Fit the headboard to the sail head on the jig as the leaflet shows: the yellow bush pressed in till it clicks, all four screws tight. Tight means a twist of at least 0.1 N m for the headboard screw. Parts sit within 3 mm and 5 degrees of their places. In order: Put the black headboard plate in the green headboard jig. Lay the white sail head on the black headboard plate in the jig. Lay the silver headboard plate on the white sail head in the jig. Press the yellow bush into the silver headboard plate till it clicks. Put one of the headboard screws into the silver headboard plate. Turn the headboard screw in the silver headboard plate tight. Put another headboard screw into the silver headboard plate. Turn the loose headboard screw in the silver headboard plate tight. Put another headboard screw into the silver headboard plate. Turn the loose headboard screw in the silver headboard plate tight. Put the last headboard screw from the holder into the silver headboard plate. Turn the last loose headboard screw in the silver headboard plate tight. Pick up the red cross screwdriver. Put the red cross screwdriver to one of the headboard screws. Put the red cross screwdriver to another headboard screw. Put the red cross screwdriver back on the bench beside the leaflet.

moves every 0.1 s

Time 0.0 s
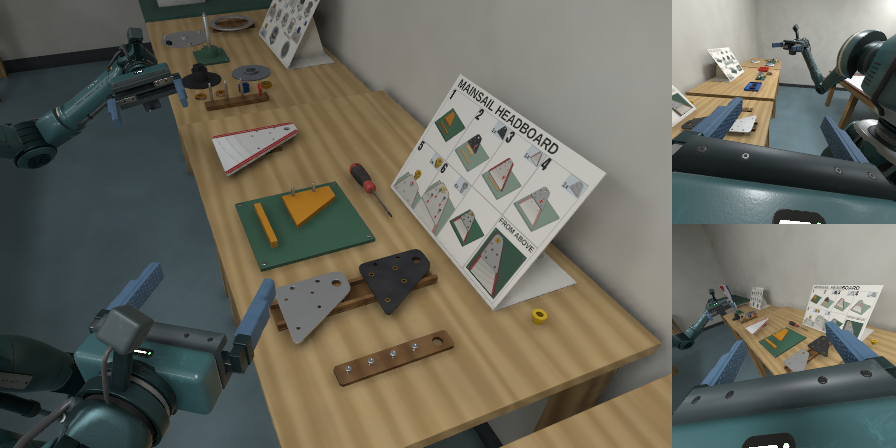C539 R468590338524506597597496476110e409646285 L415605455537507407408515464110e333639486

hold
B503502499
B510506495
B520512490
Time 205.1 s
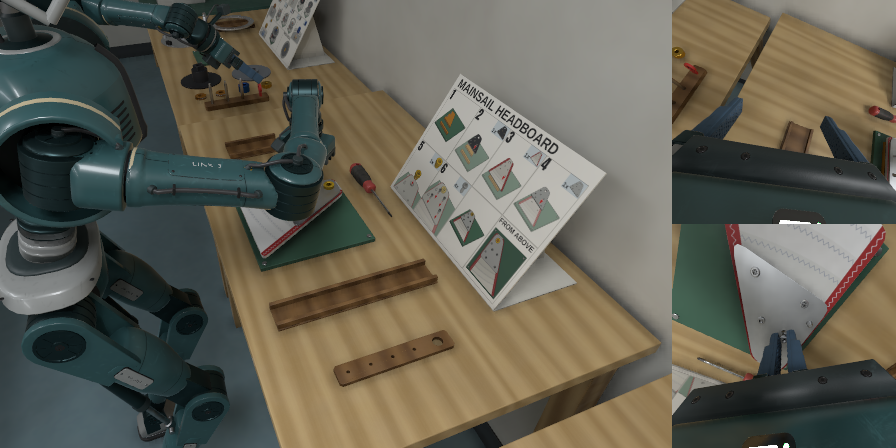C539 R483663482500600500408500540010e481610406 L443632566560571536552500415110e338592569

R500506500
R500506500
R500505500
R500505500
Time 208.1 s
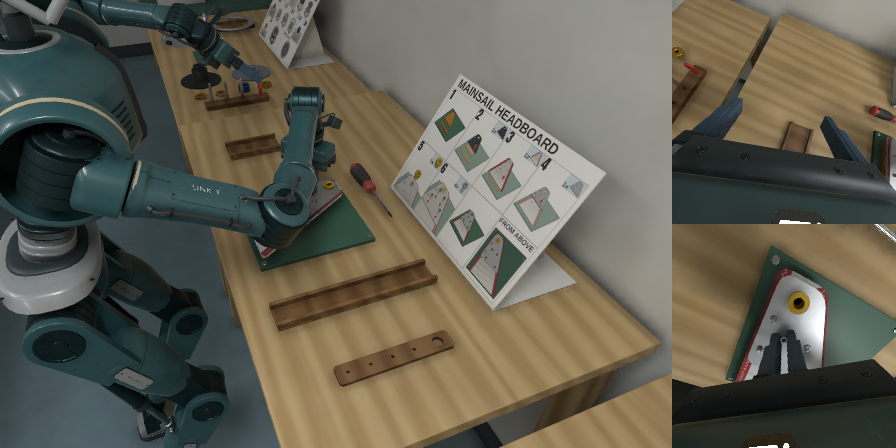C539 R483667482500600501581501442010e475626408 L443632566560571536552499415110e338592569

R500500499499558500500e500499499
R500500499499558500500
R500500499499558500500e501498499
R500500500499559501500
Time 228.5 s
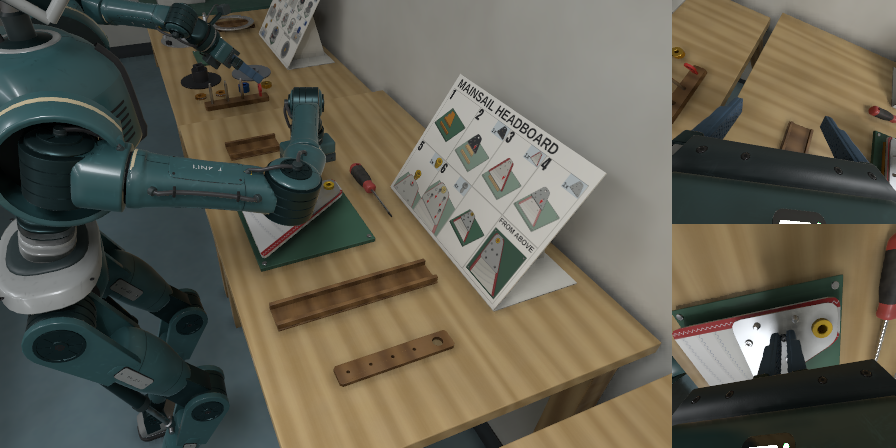C539 R483667482500600501596500529009e480613406 L443632566560571536552500415110e338592569

R500500500499559500500
R500500500500559500500
R500500500500559500500
R500500500500559501500
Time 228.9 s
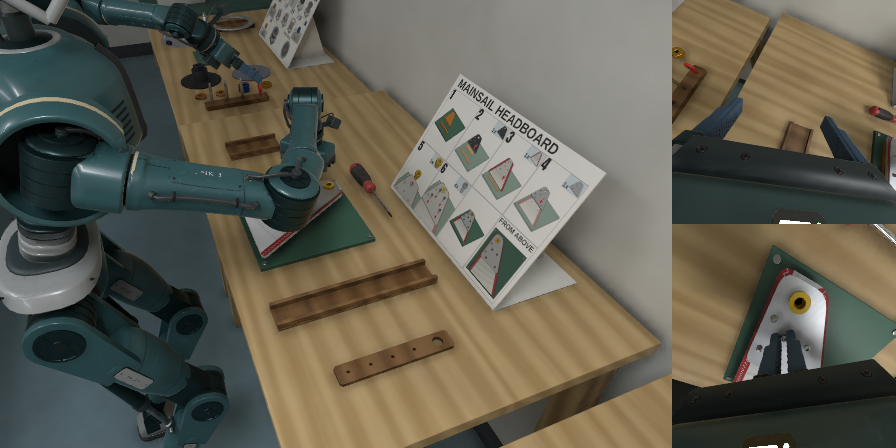C539 R483667482501600500583500444009e479616406 L443632566560571536552500415110e338592569

R500500500500559501500
R500500500499559501500
R500500500499559501500e495513502
R500500500500559500500
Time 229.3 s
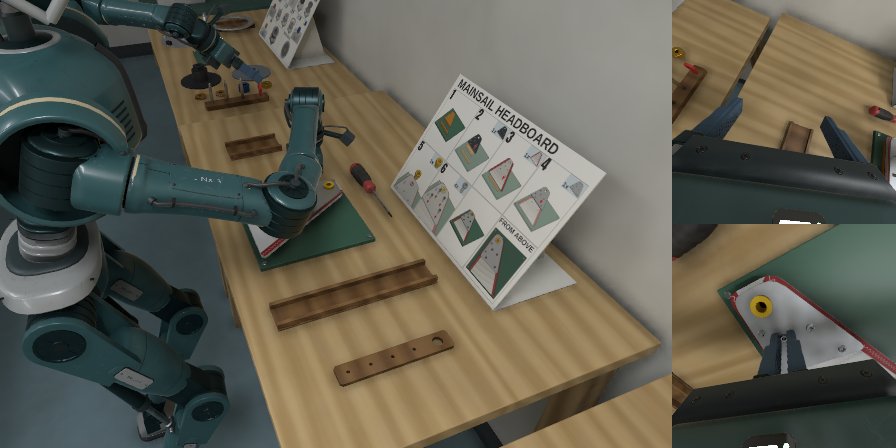C539 R483667482500600500507500400009e477620407 L443632566560571536552500415110e338592569

R500500500500559500500
R500500500499558500500
R500500500499558501500
R500500500500552500500
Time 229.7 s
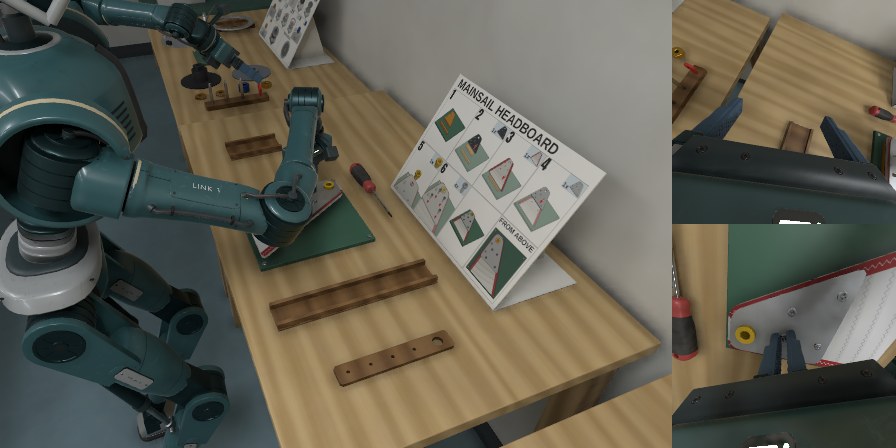C539 R483667482500600500427500431009e475625408 L443632566560571536552500415110e338592569

R501500500500542500500
R501500500500524500500
R501500500500509500500
hold
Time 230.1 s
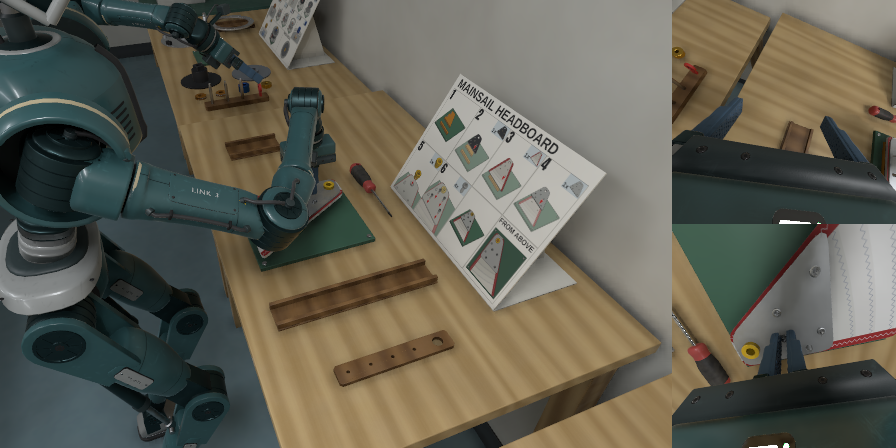C539 R483667482500600500406500465009e474627408 L443632566560571536552500415110e338592569

hold
R500500501500500500514 L507503495500505501460
R501499501500500500511 L516506489499511502460
R501491500 L524509483499516503460
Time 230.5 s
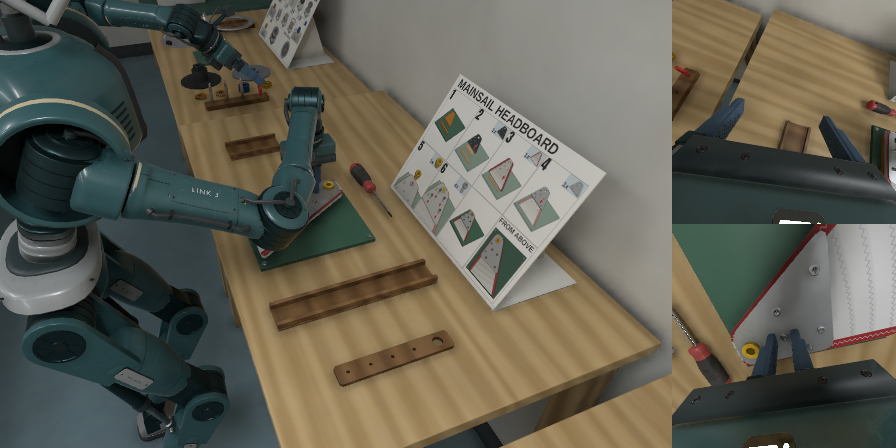C539 R483667482500600500406500466021e474627408 L446633564562572531545500411101e340594570

R500481498500498499540 L530511478499521503460
R502473492500495498540 L535513473498526504468
R506470484500492496540e513478485 L538515471498529505500
R511475470499486492540e518469468 L540515469498530504500
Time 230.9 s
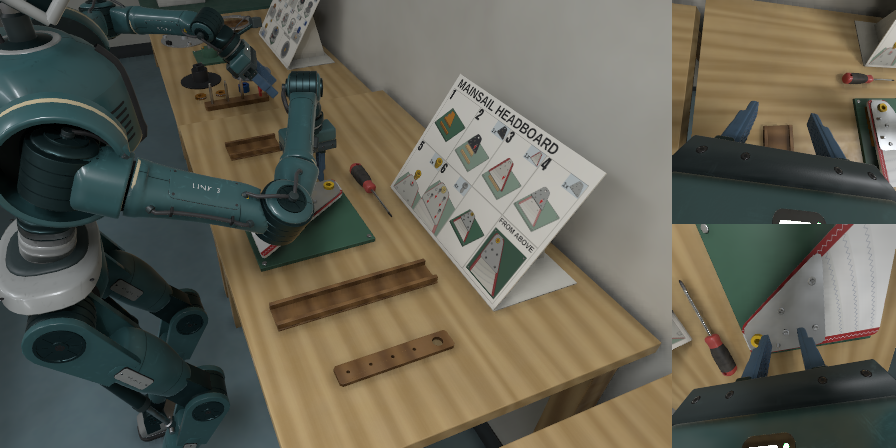C539 R485656478503600500409503460042e477621405 L461639553564577505509499400065e354601572

R515480458498480489540e516471455 L540514468498530503500
R517484450498476487540e511472445 L540514468498530502500
R519486447498473486540e504475438 L540514469497530499500
R520486445497472485540 L540514469497530496500
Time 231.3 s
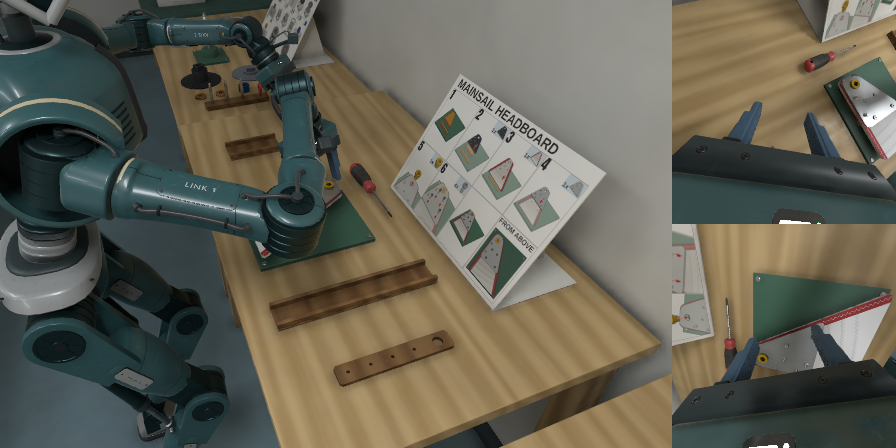C539 R493649458523597503431518430078e483609382 L479645539557578474464495407060e375608571

R519485445497473485533 L539514469496529494500
R519485445495474484500 L539513470495529492500
R520484445492475484500 L538513471495529491500
R520484445489475483500 L536514472496527492500
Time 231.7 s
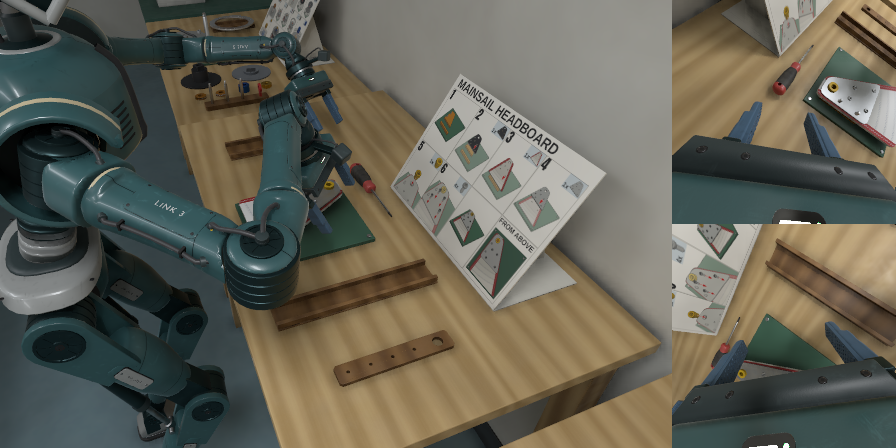C539 R501642433543590509469524408110e475603354 L496651525546569445427495432060e396617561

R520485445488476483500 L533516473496525492500
R518486448489478484500 L528518476496520493500
R516486453490480485500 L522520479497514495500
R513488461491484487500 L513519485499508497500
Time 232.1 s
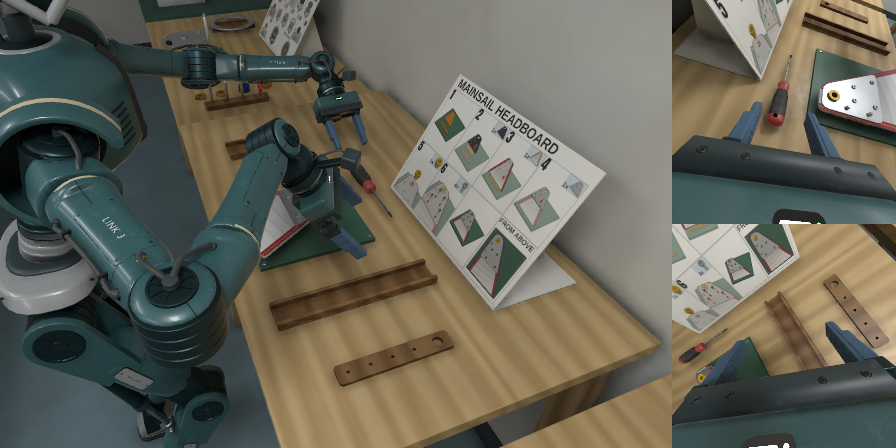C539 R509635411561578513507511401110e457596331 L509659514532562428409499459060e417620544

R511490468492487489500 L507516491
R508492476495490492500 L503510497501500500500
R506495483497493494500
R503498492498496497500
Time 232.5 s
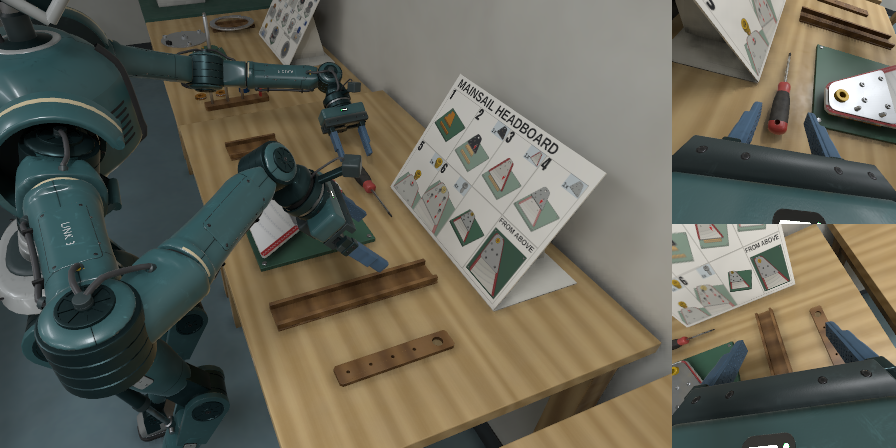C539 R513632399568571517524501403110e444592322 L511663511531561427408500461060e420620540

R501499498
hold
hold
L502507496500500500490
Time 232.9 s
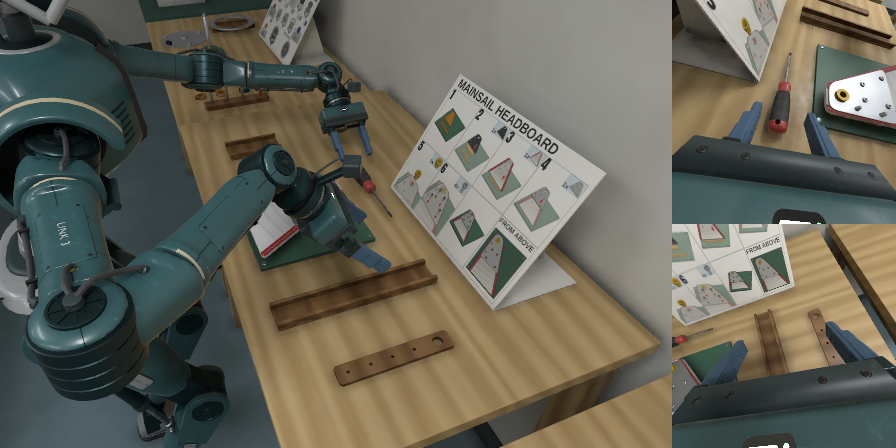C539 R514631399568571517525500403110e443592321 L511663512531562427408500461060e420620540

L505515491
L506518488
L505516490
L503514492
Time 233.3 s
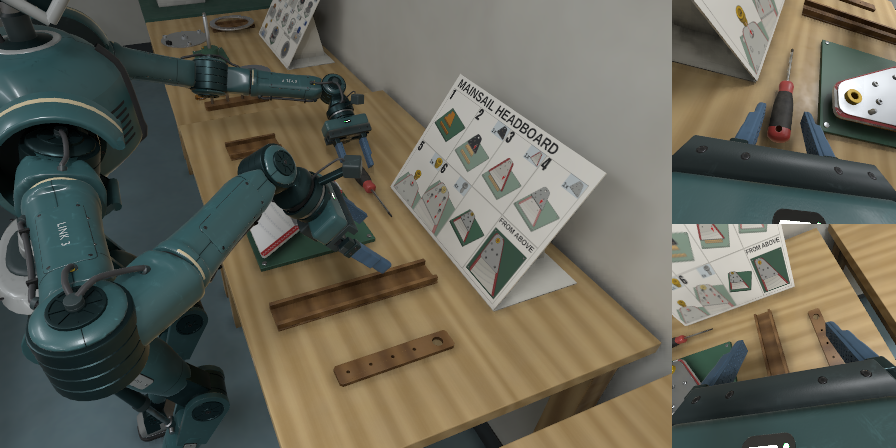C539 R514631399568571517525500403110e443592321 L513670507531562427408500461050e423622534

L502511494500501500500
L502510495
L503508495
L502505497
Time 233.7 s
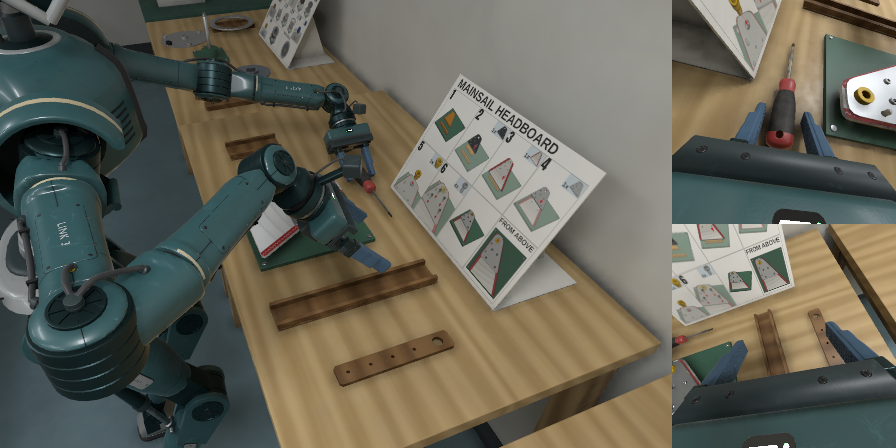C539 R514631399568571517525500403110e443592321 L514674505530561427408500462050e426622529

L500502499500499500460
L500500500500500500460
L500500501500500500460
L500500500500500500464
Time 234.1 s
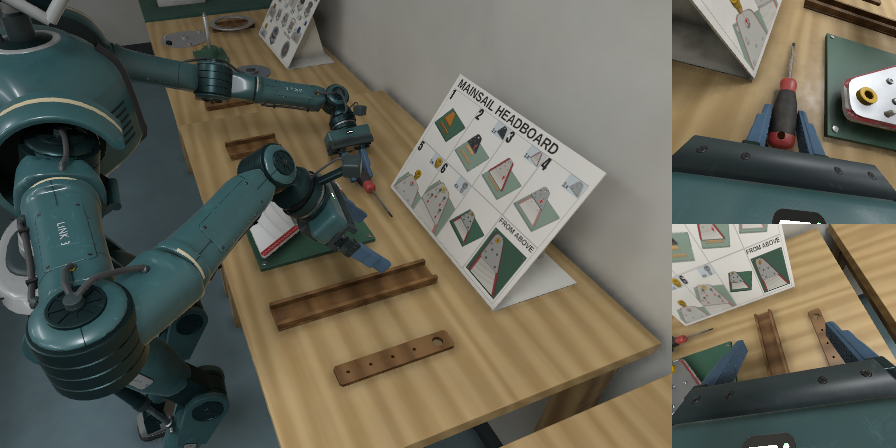C539 R514631399568571517525500403110e443592321 L514675505530561427408500462033e427622529

hold
hold
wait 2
L500490500
L500478499502501499500
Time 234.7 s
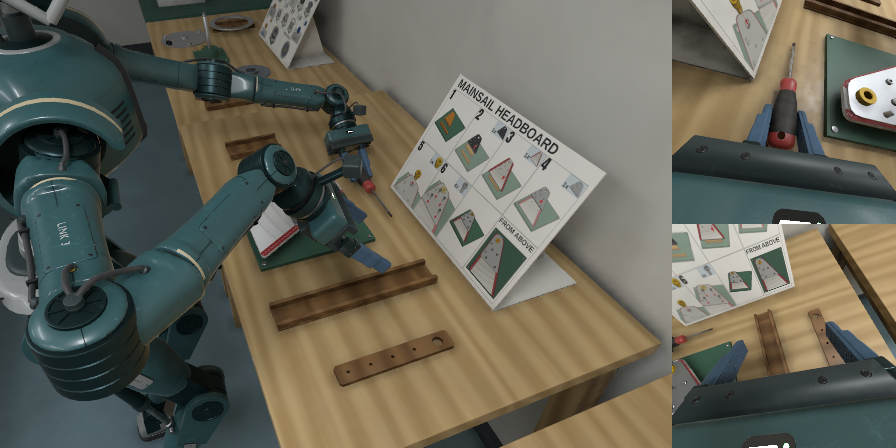C539 R514632399568571517525500403110e443592321 L514673505530562427408500462033e426622530

L498465497505502496500
L495459494508504494500
L490460489514508490500
L487463484520511486500
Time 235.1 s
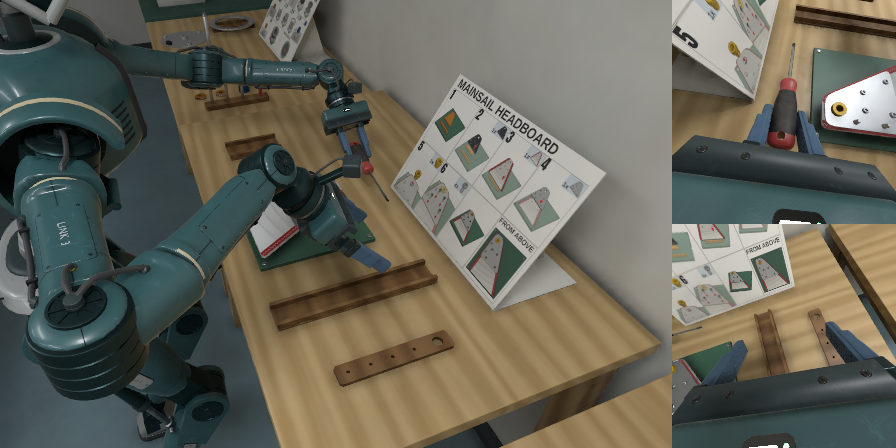C539 R514631399568571517525500403110e443592321 L512657502532569435406514469033e419618542

L485464481524513483500
L484462480526515482500
L482462477528516484500
L481464476528516486500
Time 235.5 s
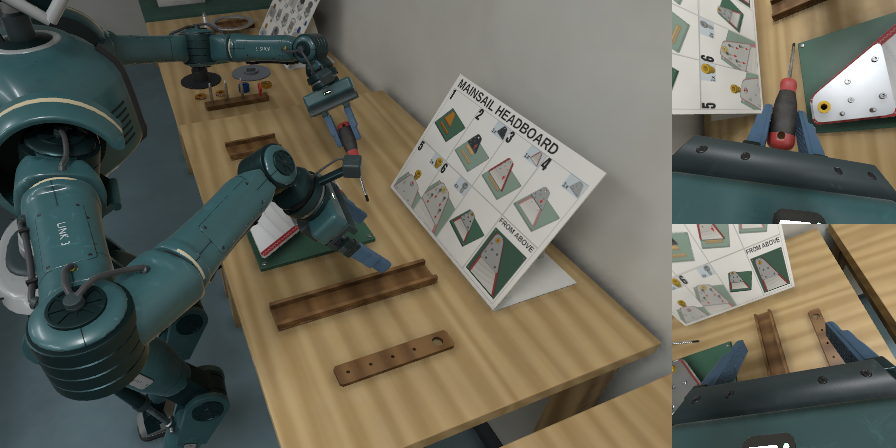C539 R514631399568571517525500403110e443592321 L505641494540582458410544501033e416607550

L479466475529517487500
L478468474529518490500
L477471472530518492500
L477473471531517494500
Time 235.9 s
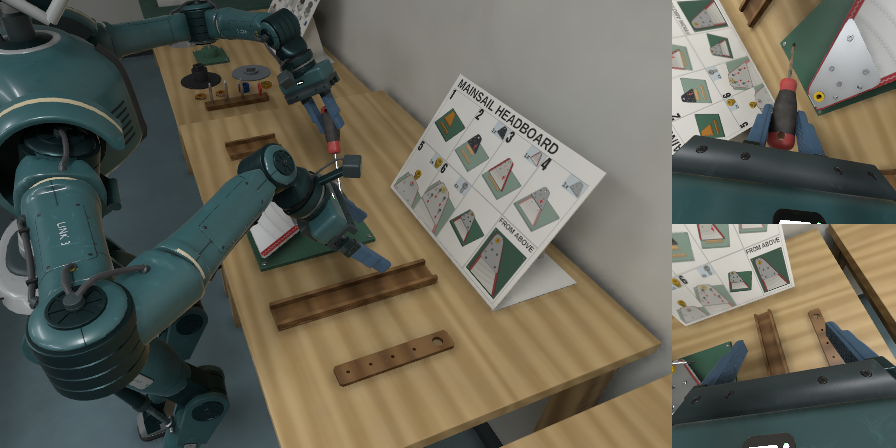C539 R514631399568571517525500403110e443592321 L495627482546587485425547545033e421592547

L476477470530517496500
L475481470529517497500
L476487472527516499500
L478493474524513501500
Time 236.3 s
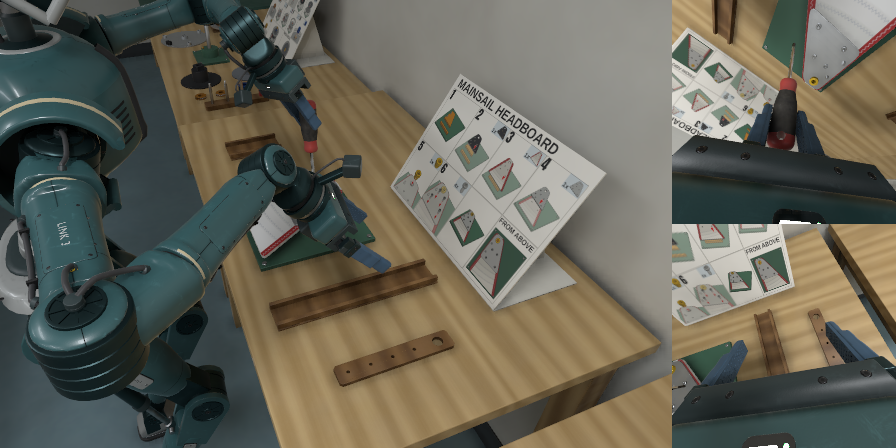C539 R514631399568571517525500403110e443592321 L485619469550586512443522579033e430577532

L482501478519510502500
L487507483515508502500
R500500500 L492512491509505501500
L496514496504502501500
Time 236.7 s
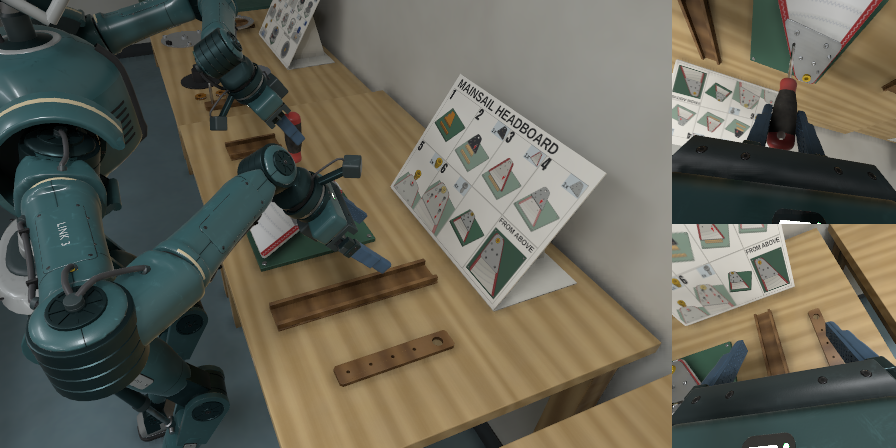C539 R514631399568571517525500403110e443592321 L479621462551582526453501588033e434572521

L499510499
L500503499
hold
hold
L500501500
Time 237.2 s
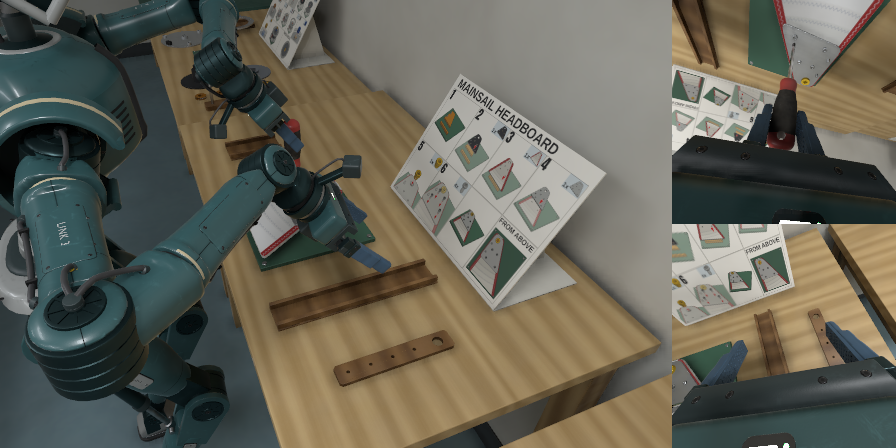C539 R514631399568571517525500403110e443592321 L478624461550582527453500588033e434573520

L500505500
L500509500
L500508500
L500505500
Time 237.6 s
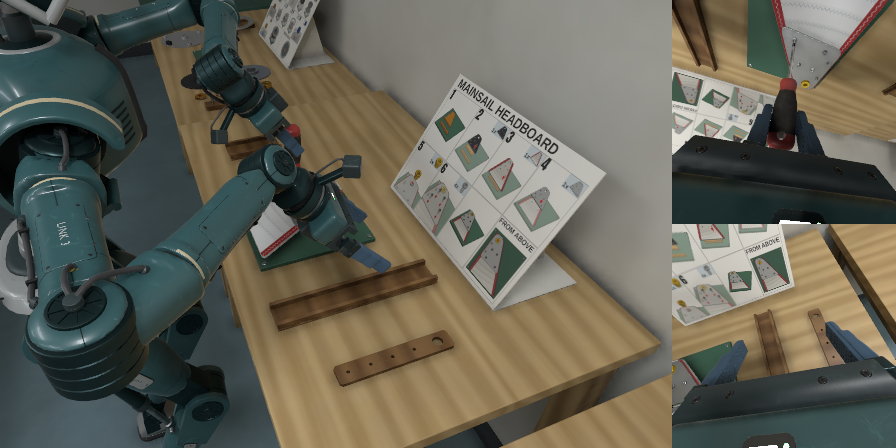C539 R514632399568571517525500403110e443592321 L478627462550582527453500588033e435575520

L500504500
L500504500500501500500
L500504500500504500500
L500504500500507500500
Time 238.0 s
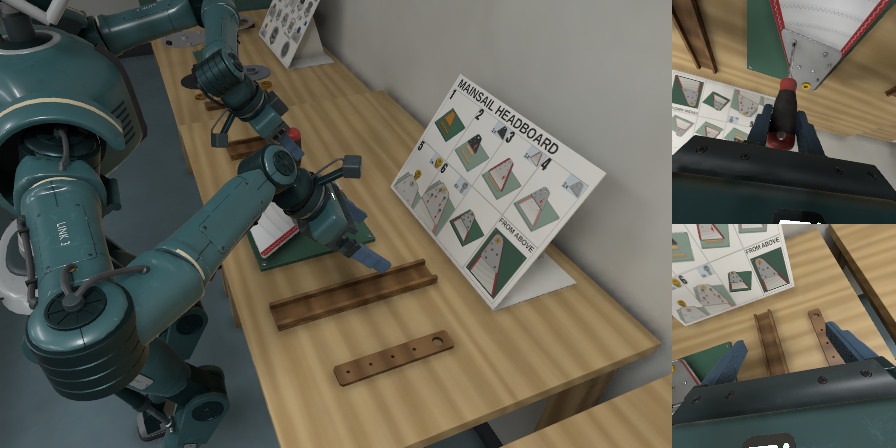C539 R514631399568571517525500403110e443592321 L478628461551582525455500589033e435576521

L500505499500511500500
L501505499500515500500
L501505500499516500500
L501504500499516500500
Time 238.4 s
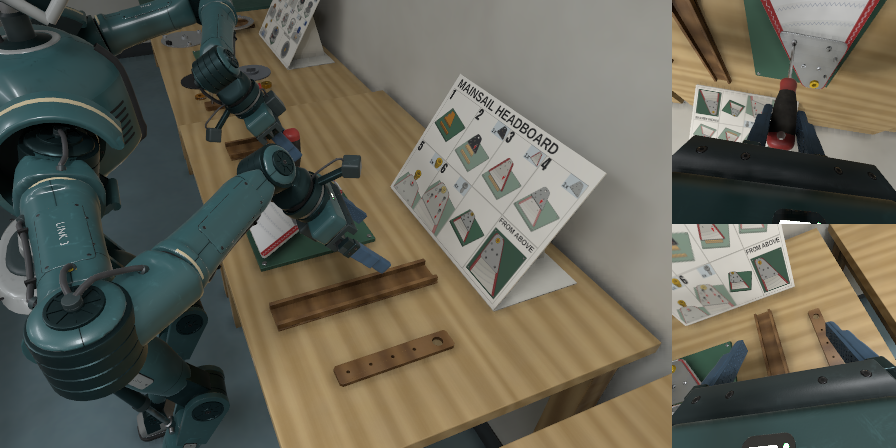C539 R513631399568571517525500403110e443592321 L478629461555582515474500597033e432576526

L501504499500517500500
L501504499500517500500
L501504500500516500500
L501504500500516501500
